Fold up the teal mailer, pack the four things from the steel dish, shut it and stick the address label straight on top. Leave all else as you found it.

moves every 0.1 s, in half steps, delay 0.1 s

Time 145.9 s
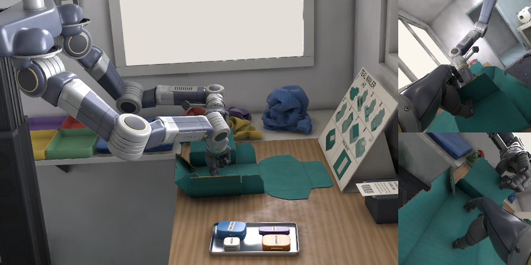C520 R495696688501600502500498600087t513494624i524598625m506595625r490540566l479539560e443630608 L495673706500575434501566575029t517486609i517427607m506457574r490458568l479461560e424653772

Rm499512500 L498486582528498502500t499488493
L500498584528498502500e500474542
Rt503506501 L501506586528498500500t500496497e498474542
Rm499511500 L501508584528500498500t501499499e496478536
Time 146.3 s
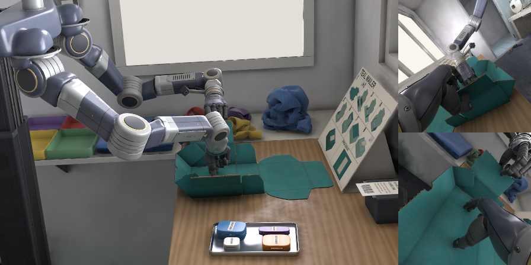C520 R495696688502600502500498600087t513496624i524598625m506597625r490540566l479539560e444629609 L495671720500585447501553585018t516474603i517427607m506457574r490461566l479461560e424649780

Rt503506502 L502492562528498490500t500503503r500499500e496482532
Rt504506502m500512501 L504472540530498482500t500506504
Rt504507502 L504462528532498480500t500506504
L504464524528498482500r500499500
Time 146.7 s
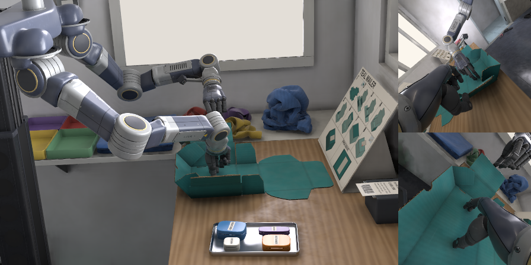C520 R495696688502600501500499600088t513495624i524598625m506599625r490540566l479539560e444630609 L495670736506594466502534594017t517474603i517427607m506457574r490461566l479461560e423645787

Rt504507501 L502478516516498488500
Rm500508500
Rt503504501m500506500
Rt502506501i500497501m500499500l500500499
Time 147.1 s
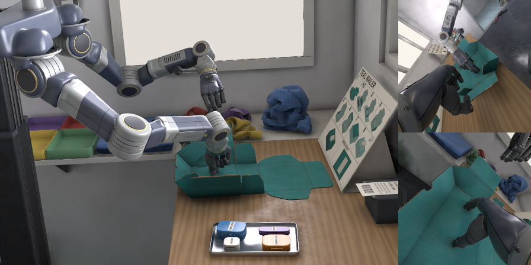C520 R495696688502600502500498600088t514496625i524598625m506601626r490540566l479539560e444630609 L496664741518597482503517598022t517478606i517427607m506457574r490460566l479461560e422643790

Rt501509501i500495501m500496500r500500497l501500497 L504502496502500500500
Rt501509502i500496501 L526502474508498498500
Rt501508501i500499500m500498501r500500497l501500497 L550504450512496496500
Rt501507501m500499501r500500497l500500498 L560504438514496494500
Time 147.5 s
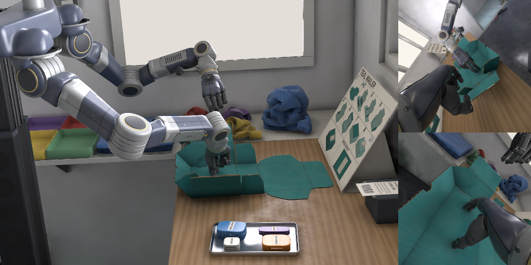C520 R495696689502600502500498600088t514494624i524596626m506598625r490540563l479539557e444630609 L499664739518597485503515599022t517479606i517427607m506457574r490460566l479461560e424642789

Rt502506501i500501500m500500501l500500498 L560502440514496494500
Rt502505501r500501499l500501499 L560500442516496494500
Rt502504501i500502500l500501500 L556500448514494494500
Rr499501501l500500501 L534500468508496494500e530478482
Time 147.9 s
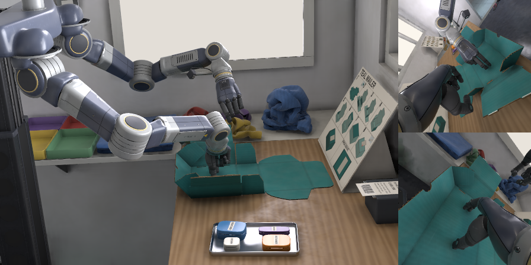C520 R495696689501600502500498600088t513494624i524596626m506598625r490540561l479539555e444630609 L510665727521598495501505600022t517479606i517427607m506457574r490460566l479461560e437636782

Rm500501501r499500502l500499502
Rt502503501
Rr500500502 L500500502
Rl500500501
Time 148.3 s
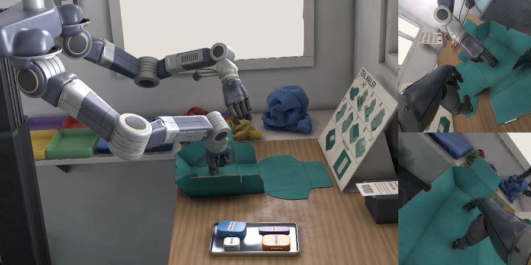C520 R495696689502600502500498600089t513493624i524597626m506598625r490540562l478539557e444630609 L517665722524597501499500600022t517479606i517427607m506457574r490460566l479461560e441633780

hold
R494522496r500500501 Le502490506
Rl501500501 Le504478516
Le504476518
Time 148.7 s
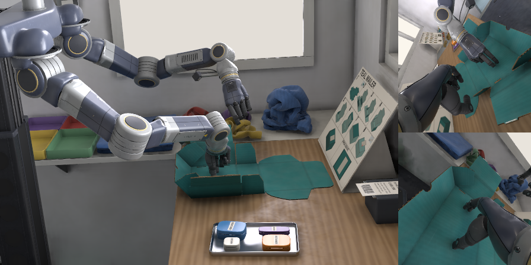C520 R495696689502600502500498600089t513493624i524597626m506598625r490540564l478539558e444630609 L517665722524597500499500600022t517479606i517427607m506457574r490460566l479461560e441632780

hold
hold
hold
hold
Re488524510
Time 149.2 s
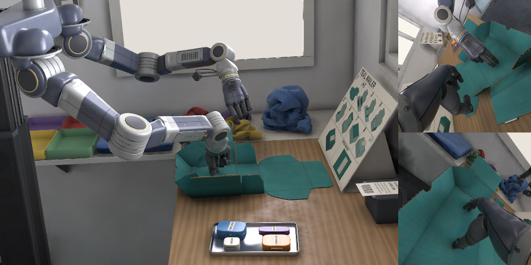C520 R495696689502600502500498600089t513493624i524597626m506598625r490540564l479539558e444630609 L517665722525597500498500600022t517479606i517427607m506457574r490460566l479461560e441629783

Re480542516
Re476548520
Re476546522
Re476544524
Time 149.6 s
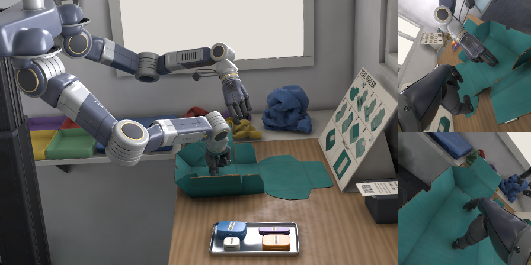C520 R495696689502600502500498600089t514493624i524597626m506598625r490540564l479539558e441636611 L517665722524597500499500600022t517479606i517427607m506457574r490460566l479461560e441629783

Re480538524
hold
hold
hold
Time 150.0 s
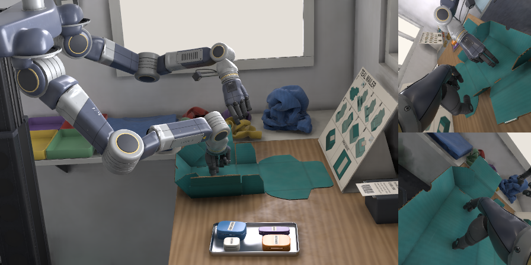C520 R495696689502600502500498600089t513493624i524597626m506598625r490540564l479539558e437642614 L517665722524597500499500600022t517479606i517427607m506457574r490460566l479461560e441629783

Lt500501503i500498504m500500502
Lt501507511i500490513m499498516
Lt501519517i501478517m498485537
Lt499528514i503476512m499453546
Lt500525505i507483503m501442532
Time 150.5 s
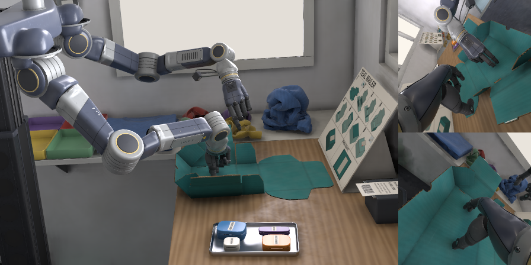C520 R495696689502600502500498600089t513493624i524597626m506598625r490540564l479539558e437642614 L517665722524597500499500600047t518492621i517409624m505450603r490460566l479461560e441629783

Lt498514500i506493500m502459513
Lt498506499i504494499m502478501
hold
Lm500495499
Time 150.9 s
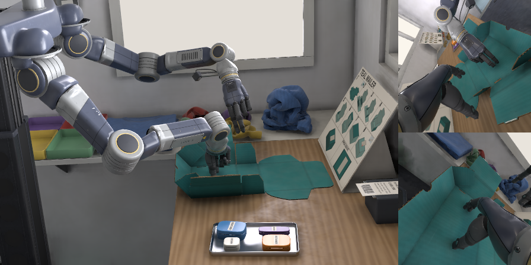C520 R495696689502600502500498600089t513493624i524597626m506598625r490540564l479539558e437642614 L517665722524597500499500600096t516511623i523396625m506398626r490460566l479461560e441629783

Lt500496501i500502500m500500499
R494524496 L502508498t500486502i500510501m500510500
R494528496 L506518496500500502500t500485501i500511500m500512500
R494530496 L508522496t500488500m500512500
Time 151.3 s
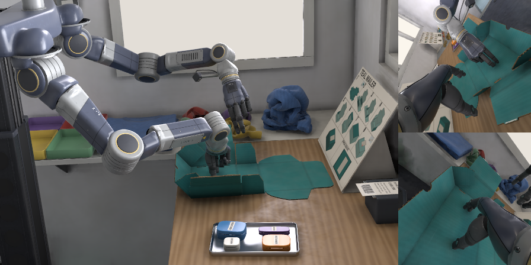C520 R495696689502600502500498600089t513493624i524597626m506598625r490540564l479539558e437642614 L517666722524597500499500600086t515503625i523403627m507400625r490460566l479461560e441629782

R494532494 L510522496t500491499i501508499m500512500
R494534494 L510522496t500488500i501511500m500512500
L510522496t500486500i500512500m500512500
L510524496500500502500t500488500i500512500m500512500
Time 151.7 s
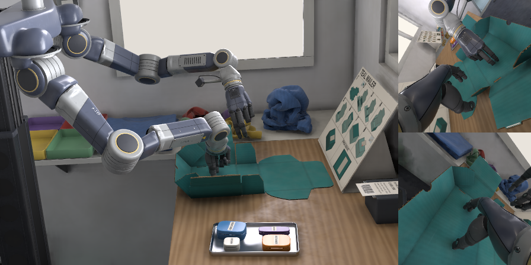C520 R495696689502600502500498600090t513493624i524597626m506598624r490540564l479539558e437642614 L519671721524597500499500600058t515488624i524416625m506416625r490460566l479461560e442630780

L508526496t500490500i500512500m500512500
L508528496t500496499i500503499m500503499l500500499
L510530498t500502500i500501500m500501500
L510530498t500498500i500502500m500502500
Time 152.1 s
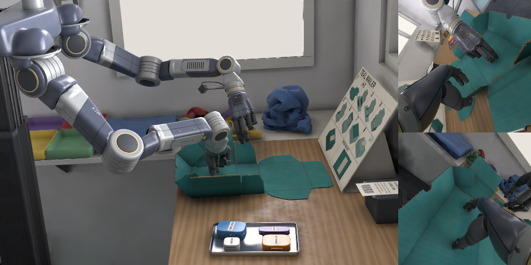C520 R495696689502600502500498600090t514493624i524597626m506598624r490540564l479539558e437642615 L521677720523597500499500600036t515478624i524427625m506426625r490460566l479461560e443632777

L508532498t501481496i499512499m499511498r500500498l501500498
L510534500t500497500i500504500m500504500r500500501l501500500e504500490
L510534500r500500501
L508524500r500500501l500500501
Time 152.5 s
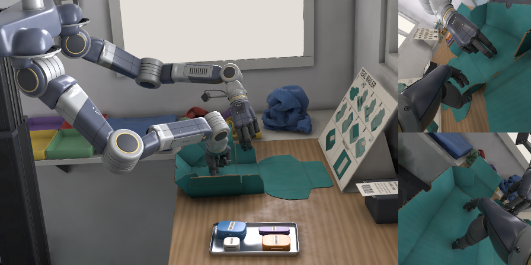C520 R495696689502600502500498600090t514493624i524597626m506598624r490540564l479539558e437642615 L523684720523597500499500600022t515470623i524433625m506432624r490460566l479461559e444633775

hold
Li500499500
hold
Lt500498500i500501500m500501500
Lt500495500i500504500m500505500
hold
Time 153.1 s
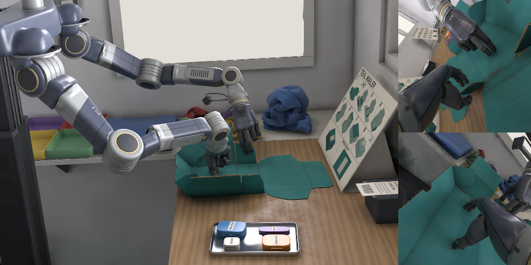C520 R495696689502600502500498600090t514493624i524597626m506598624r490540564l479539558e437642615 L523686720523597500499500600030t515476624i524430625m506431625r490460566l479461559e444633773

Lt500496500i500505500m500505500
Lt500496500i500504500m500505500
Li500505500m500505500
Lt500496500i500505500m500505500
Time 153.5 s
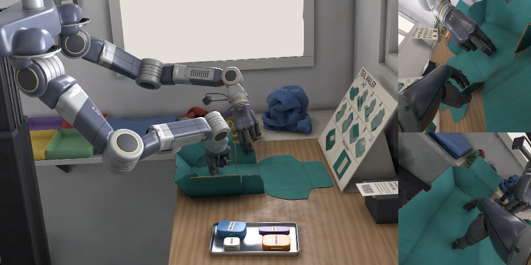C520 R495696689502600502500498600090t514493624i524597626m506598624r490540564l479539558e437642615 L523686720523597500499500600020t515471624i524435625m506436625r490460566l479461559e444633773

Lt500496500i500505500m500505500
Lt500496500i500505500m500505500
Lt500496500i500505500m500505500
Lt500496500i500505500m500505500
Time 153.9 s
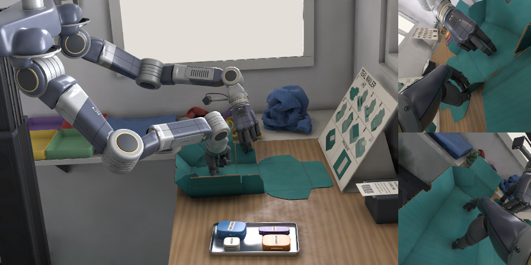C520 R495696689502600502500498600090t514493624i524597626m506598624r490540564l479539558e437642615 L523686720523597500499500600009t515466624i524441625m506443625r490460566l479461559e444633773

Lt500496500i500505500m500505500
Lm500502500
Lt502482493i498508496m499508495r500500498l500500499
Lt504467483i496514492m498514490r500500497l500500497
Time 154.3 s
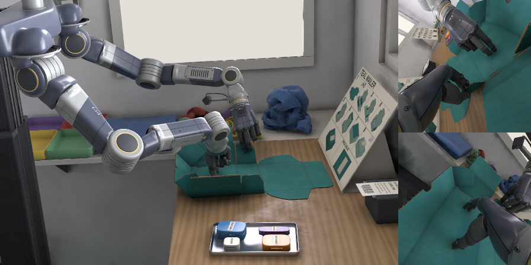C520 R495696689502600502500498600090t514493624i524597626m506598624r490540564l479539558e437642615 L523686720523597500499500600001t515463625i524447626m507448626r490460566l479461559e444633773

Lt506460476i495518490m498518488r500500497l501500497
Lt505462477r500500497
Li495520490m497520488r500500497l501499498
Lr500500497l501499498
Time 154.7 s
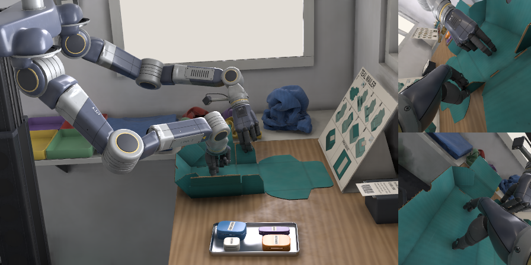C520 R495696689502600502500498600090t514493624i524597626m506598624r490540564l479539558e437642615 L523686720523597500499500600000t516459624i523447625m507448625r490460563l479461557e444633773

L496498500502500494500r500500497l500500498
L482492496502500480500t506463478r500499497l500500498
L468488492502500468500
L462488494500500464500r500499498l500499498
